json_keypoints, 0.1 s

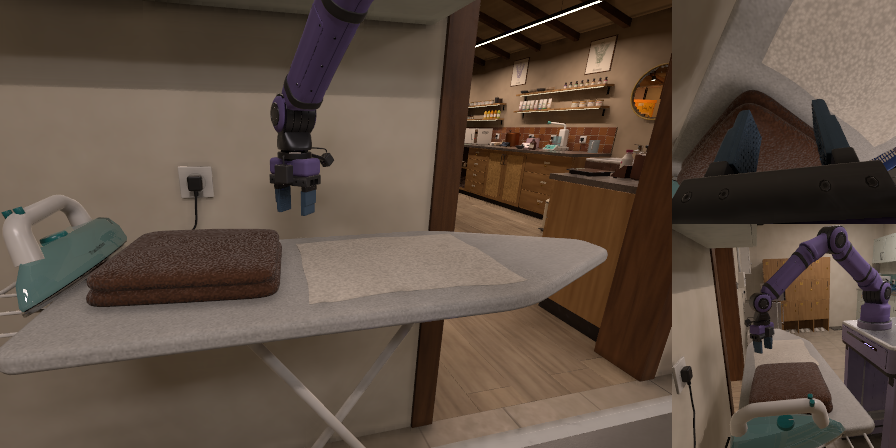R 896 241 980, 0 0 -100, -67 -74 0, 52. Camera 200 315 1144, 94 -22 -28, -22 -97 1
{"arm": {"points": [895.7, 241.4, 1099.8, 919.9, 267.9, 979.8, 871.6, 214.9, 979.7]}}

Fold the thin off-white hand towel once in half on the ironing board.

{"arm": {"points": [915.4, 239.0, 1087.5, 940.4, 264.6, 967.5, 890.3, 213.3, 967.5]}}
